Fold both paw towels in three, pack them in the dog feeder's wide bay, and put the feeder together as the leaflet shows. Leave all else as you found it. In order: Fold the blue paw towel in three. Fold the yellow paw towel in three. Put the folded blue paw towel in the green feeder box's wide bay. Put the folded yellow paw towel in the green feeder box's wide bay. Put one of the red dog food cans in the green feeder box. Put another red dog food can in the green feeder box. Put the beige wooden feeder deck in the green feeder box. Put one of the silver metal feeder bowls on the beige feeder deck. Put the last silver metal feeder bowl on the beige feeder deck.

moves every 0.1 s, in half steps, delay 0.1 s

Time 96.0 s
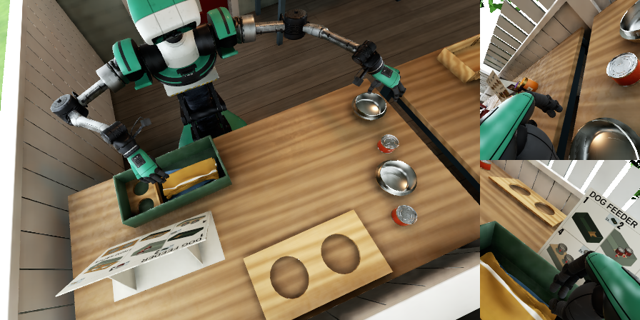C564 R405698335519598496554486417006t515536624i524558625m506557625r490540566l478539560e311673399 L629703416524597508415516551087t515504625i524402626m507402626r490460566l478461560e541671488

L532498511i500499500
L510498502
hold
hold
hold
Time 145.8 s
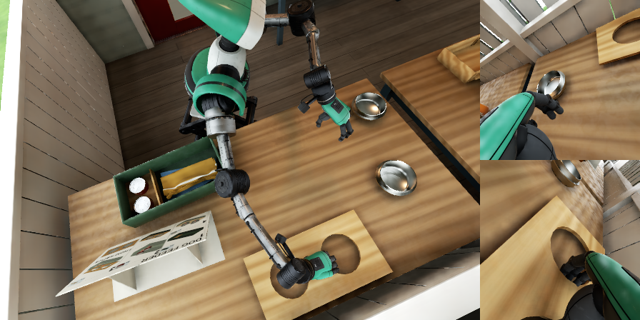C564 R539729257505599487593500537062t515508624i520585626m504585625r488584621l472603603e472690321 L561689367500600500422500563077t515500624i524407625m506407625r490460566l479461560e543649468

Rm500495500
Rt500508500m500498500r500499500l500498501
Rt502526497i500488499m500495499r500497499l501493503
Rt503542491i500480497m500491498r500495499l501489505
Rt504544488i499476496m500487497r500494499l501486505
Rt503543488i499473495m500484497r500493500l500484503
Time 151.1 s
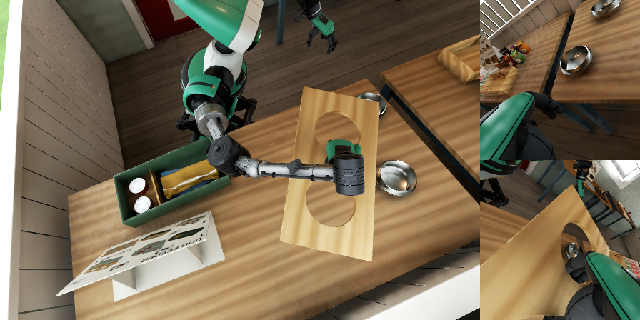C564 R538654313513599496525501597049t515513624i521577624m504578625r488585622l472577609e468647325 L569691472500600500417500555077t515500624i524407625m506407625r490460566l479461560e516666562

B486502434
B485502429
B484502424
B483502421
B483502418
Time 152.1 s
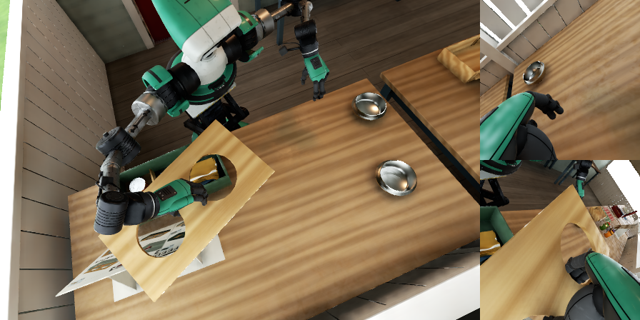C564 R435653295509599490574500568049t515513624i521577624m505578625r489585622l472577609e383647343 L547691412500600500460500592077t515500624i524407625m506407625r490460566l479461560e552666516

B485501428
B486501433
B487501440
B488501447
L502500502500500500500 B490501455
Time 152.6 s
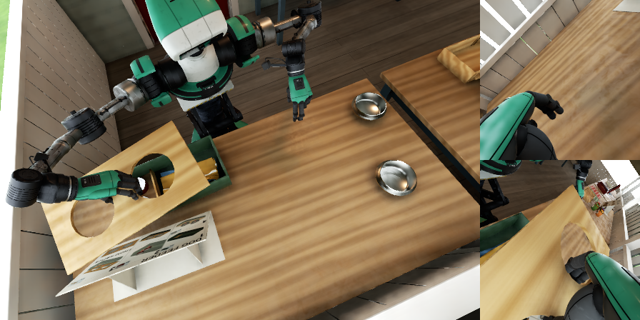C564 R391653306507599488588500548049t515513624i521577624m505578625r489585622l472577609e352647365 L528691393500600500483500599077t515500624i524407625m506407625r490460566l479461560e557666493

B492501463
Ri499482497r500491499l502500500 L502500500 B495501472
B496500481
R502496500 B498500491
hold
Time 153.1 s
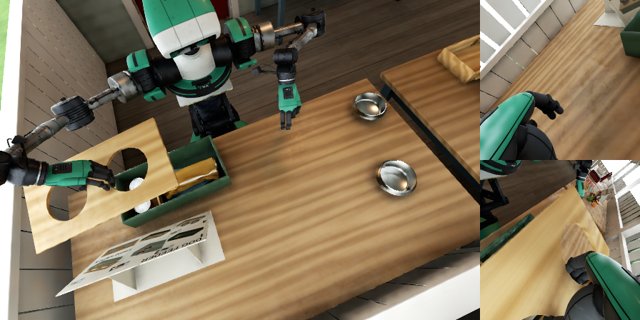C564 R376654313505599487592500540049t515513624i521577624m504577625r488585622l473577609e342647375 L520691386500600500492500600077t515500624i524407625m506407625r490460566l479461560e558666483

hold
hold
hold
hold
R500520502
R500546502
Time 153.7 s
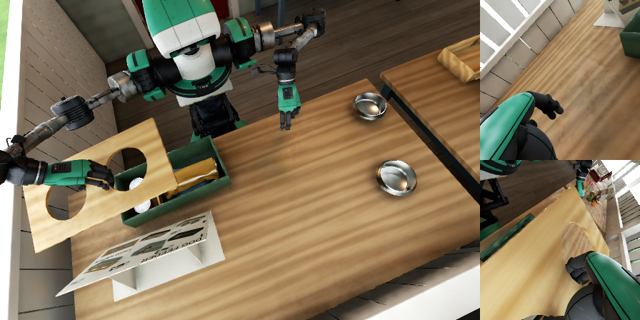C564 R376654313505599487592500540049t515513624i521577624m504577625r488585621l473577609e342648375 L520691386500600500492500600077t515500624i524407625m506407625r490460566l479461560e558666483

R496574502
R496588500
R496596502
R498598502e465536523
R498596502e471532523
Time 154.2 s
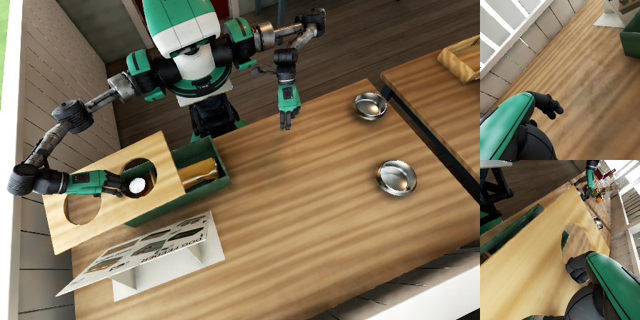C564 R375677313505599487592501540049t515513624i521577624m504578625r488585621l473577609e332660380 L520691386500600500492500600077t515500624i524407625m506407625r490460566l479461560e558666483

R498592502e478528517
R498578502t503542486l500501500e484522514
R498556502e488518514
R500528502500502498500e494506504
R500506502
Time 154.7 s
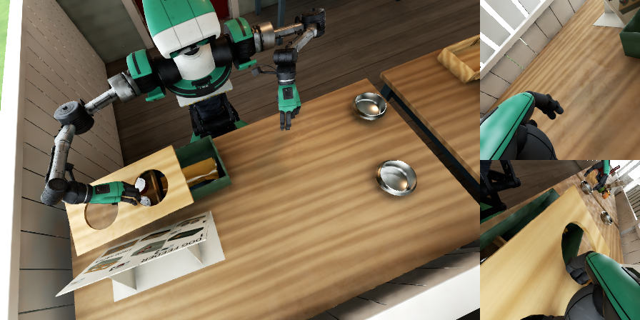C564 R375698313505599487592500540049t516514624i521577624m504578625r488585621l473577609e328665383 L520691386500600500492500600077t515500624i524407625m506407625r490460566l479461560e558666483

hold
hold
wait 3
R498496502t501542487
hold
hold
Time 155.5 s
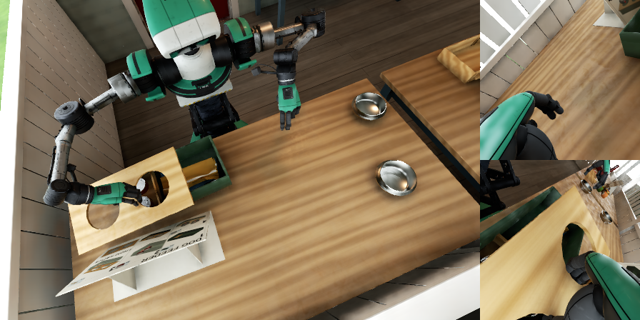C564 R375698313506599487592500539049t516514624i521577624m504578625r488585621l473577609e328665383 L520691386500600500492500600077t515500624i524407625m506407625r490460566l479461560e558666483

hold
R516498514496498500500
R533500529492498502500
R551502545488498502500
R565504557486498502500t500542486
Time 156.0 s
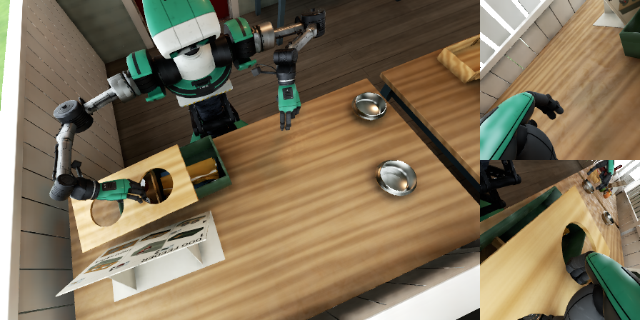C564 R381699318505598482592503540049t516514624i521577624m504578625r488585621l473578609e325666387 L520691386500600500492500600077t515500624i524407625m506407625r490460566l479461560e558666483

R571506564486498502500
R573506564486498502500
R573508564486496502500
R569508562486496502500
R555504549488498500500
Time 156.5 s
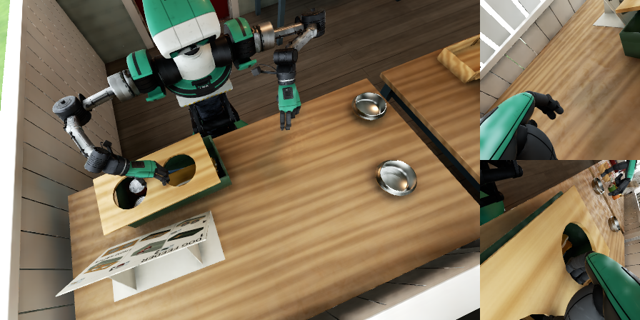C564 R400702334503595469590511541049t515514624i521577624m504578625r488585621l473578609e321667392 L520691386500600500492500600077t515500624i524407625m506407625r490460566l479461560e558666483

R539502537492498498500
R522500520496498498500
hold
R500496500500500500500
hold
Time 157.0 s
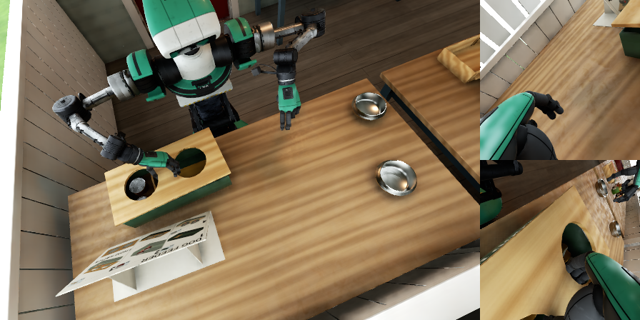C564 R405702338503594465590512542049t515514624i521577624m504578625r488585621l473578609e320668393 L520691386500600500492500600077t515500624i524407625m506407625r490460566l479461560e558666483

R500498500
R500510502500502500500
R500522502l499500500
R498524502500502500500
R498522502
R500520502
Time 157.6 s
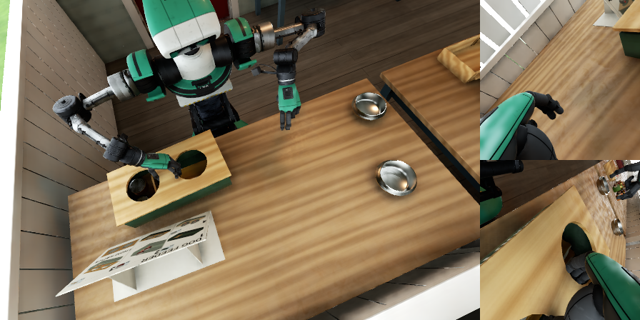C564 R405707338503594465591513541049t515514624i521577624m504578625r488585621l472578609e320668394 L520691386500600500492500600077t515500624i524407625m506407625r490460566l479461560e558666483

R500518502
R500510500
hold
hold
hold
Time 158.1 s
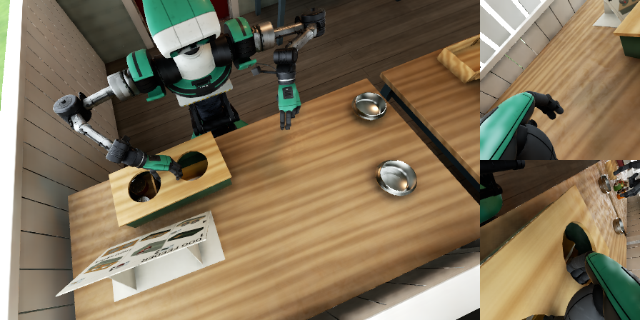C564 R405710338503594465591512540048t515514624i520577624m504577625r488585621l472578609e319669394 L520691387500600500492500600077t515500624i524407625m506407625r490460566l479461560e558666483

R498500500
Rt500532492i500486499m500495499r501493500l501500500
R498498500t500511499i500495500m500498500r500497500
Rt500499500i500499500m500501500r500501500l500501500
Rt500499500i500500499m500501500r500501500
Rt500499500i500501500m500502500r500502500l500503500
Rt500499500i500501500m500502500r500502500l500503500
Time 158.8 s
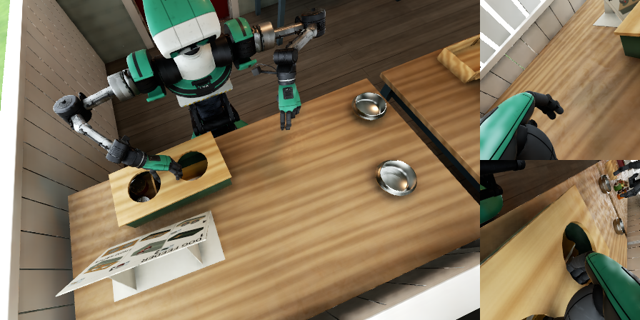C564 R405710338503594465591512540053t515512624i521580624m504579625r488587622l472579609e319669394 L520691387500600500492500600077t515500624i524407625m506407625r490460566l479461560e558666483

Rt500494500i500504501m500505500r500506500l500508500
Rt500490500i500511501m500512500r500510500l500511500
Rt500487500i500518500m500518500r500514500l501512498
Rt500487500i500515500m500517500r500516499l501510497
Rm500509500r500510500l501508496
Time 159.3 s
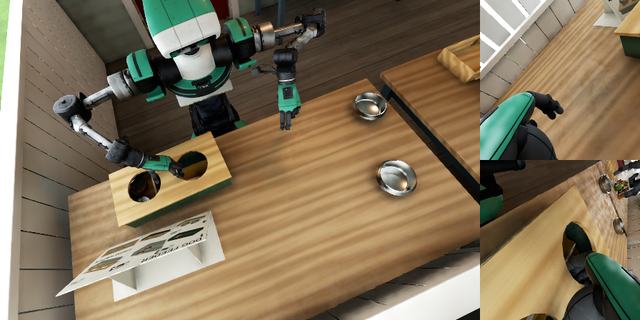C564 R405710338503594465591512540085t515498624i521598625m504597626r488603622l473592608e319669394 L520691387500600500492500600077t515500624i524407625m506407625r490460566l479461560e558666483

Ri500501500m500502500r500503500
R500496502r500497500 L504500502
R500476502500502500500r500496500 L524504509
R498454500500504500500r500496500 L550508515
R492452496504516500500r500496500 L575510524
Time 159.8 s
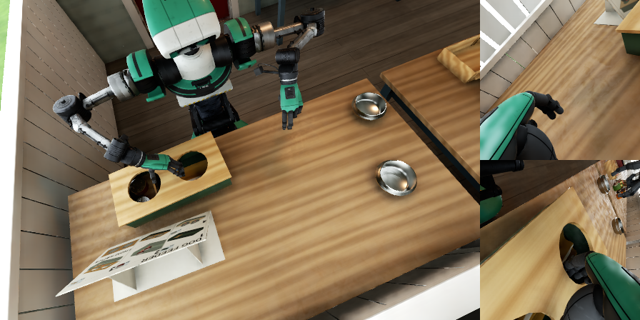C564 R405705338502594465591512539091t515494624i521599625m504600626r488603621l473596606e319668394 L525692388500600500492500600077t515500624i524407625m506407625r490460566l479461560e557668487

R488462492508528498500 L593512530
R484476490508534498500r500498500 L601516532500498500500
R482486490508534500500 L603516532
R482490490508534498500 L603516532
R482490490508536498500 L603516532e485512532
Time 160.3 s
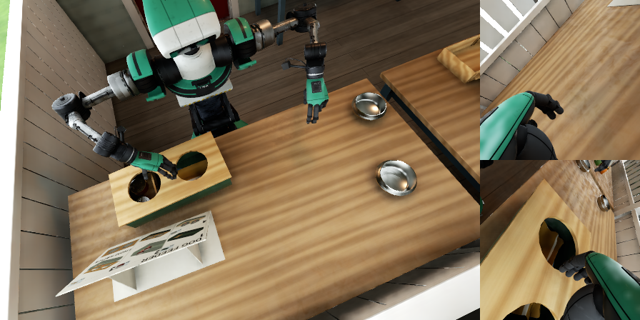C564 R401699336495596472598510515091t515494624i521599625m504600626r488600621l473596606e319668395 L549695396500600500491500600077t515500624i524407625m506407625r490460566l479461560e553671500

R482490490510536498500 L603516532498498500500e487514524
R482490490508534496500 L603516532e492510514
R482490488508534496500 L603516532
R482490488508536496500 L601516532
R480490488506536496500 L601516530
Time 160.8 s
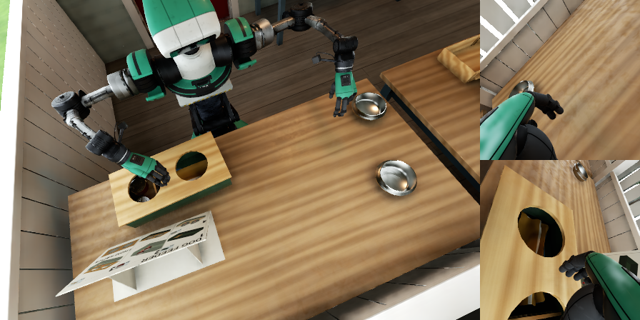C564 R395696333490598484598507480091t515494624i521599625m504600626r488600621l473596606e317668398 L580700405500600499490501600077t515500624i524407625m506407625r490460566l479461560e550673506

R480490490506534494500 L603516530
R482490490506534494500 L603516532500498498500
R482490490506536494500 L603516532
R480490490506536494500 L603514532
R480490490506534494500 L599514530
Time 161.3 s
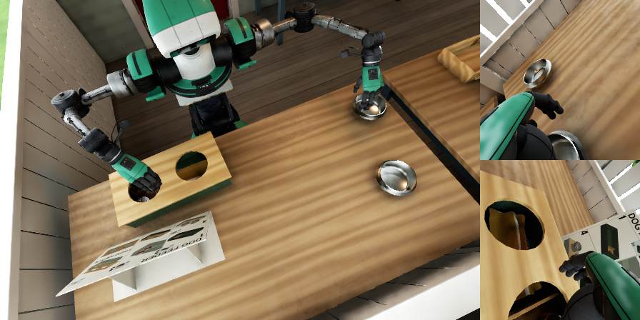C564 R390694331492599493586504449091t515494624i521599625m504600626r488600621l473596606e316668401 L608705414500600499490501599077t515500624i524407625m506407625r490460566l479461560e553671500

R480490490504534492500 L581512526
R480492490504536492500 L560508519498498498500
R478492491504536492500 L532502511
R480490492504534492500 L512500504
R482492492502528494500
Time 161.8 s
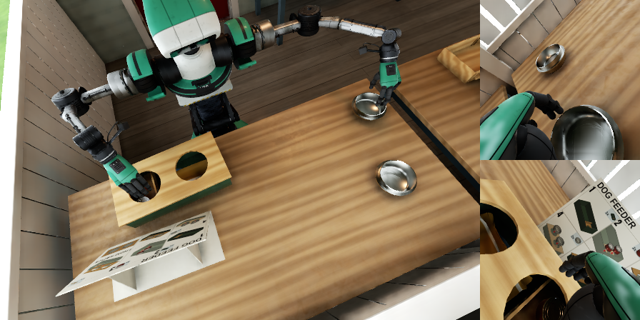C564 R386692328497600498568501426091t515494624i521599625m504600626r488600621l473596606e315668404 L621707418500600498489502599077t515500624i524407625m506407625r490460566l479461560e556670494

R486494494502522496500
R494496498502514498500
R498498500
hold
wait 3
R500500500 L498498498
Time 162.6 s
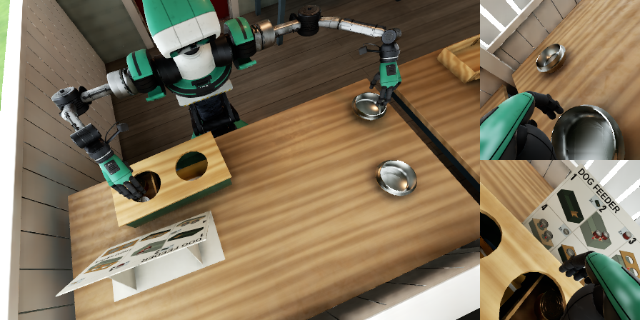C564 R384691327500600500557500418091t515494624i521599625m504600626r488600621l473596606e314668405 L621707418501600498489502599077t515500624i524407625m506407625r490460566l479461560e556670493

hold
hold
R500500500 L500500500
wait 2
Lt500504500i499494498m500498499r500500501
Lt499516497i499481494m500487497r499498514l500501505
Lt499527491i498470487m499474491r497475542l499493529
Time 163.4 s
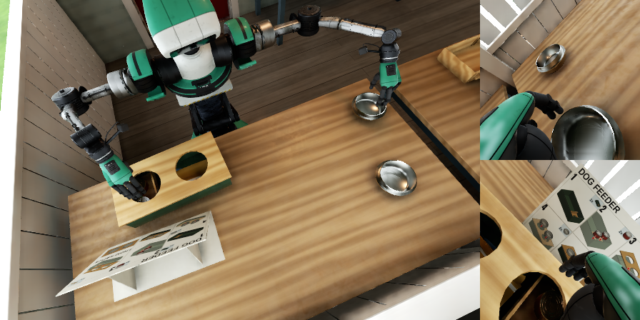C564 R384691327500600500557500418091t515494624i521599625m504600626r488600621l473596606e314668405 L621707418501600498489502599082t515502624i524404624m506406625r490460567l479461560e556670493

Lt498530485i498471484m498472488r496435545l495460545
Lt499521486i498481487m498476486r498418526l489422525
Lt501512490i499491493m499486491r500437501l491421495
Ll494451479
Lt501502497r501486492l500484486
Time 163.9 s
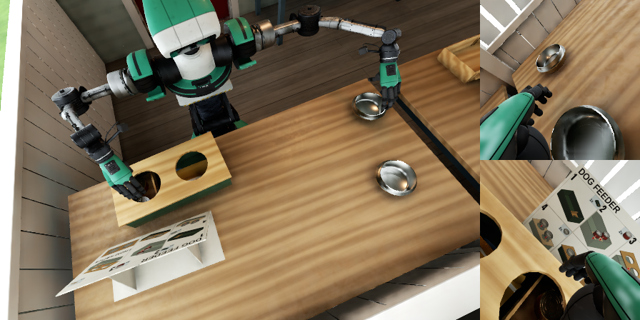C564 R384691327500600500557500418091t515494624i521599625m504600626r488600621l473596606e314668405 L621707418501600498489502599096t514535608i521371607m504371609r487379611l469384593e556670493

L500502500t501500500i500500501r500493496l501496495
L496514496t500499500
L492532492
L494550494i500501500l500499499
L498560498
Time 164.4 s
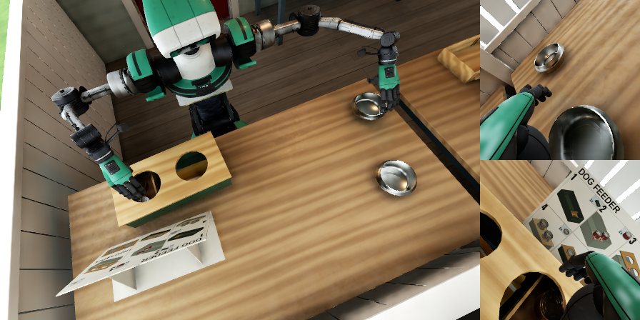C564 R384691327500600500557500418091t515494624i521599625m504600626r488600621l473596606e314668405 L620711416501600498489502599096t515536607i521371608m504370609r487370605l470376585e555671494

L500554500
L500540500
L500522502500500500500
R500500500
hold
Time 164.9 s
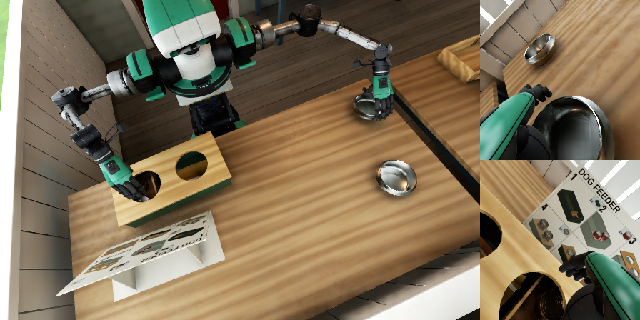C564 R384691327500600500557500418091t515494624i521599625m504600626r488600621l473596606e314668405 L620722416500600498489502599096t515535607i521371608m504370609r487370605l469375584e555671494

Lt500498502i500502502m500503502r500503503l501503503
Lt500496504i500504504m500505504r500505505l501504505
Li500504504m500505504r500506505
Lt500497503i500505504m500504504r500506505l501502503
Lt500497503i500506505m500504504r500507504l501504504
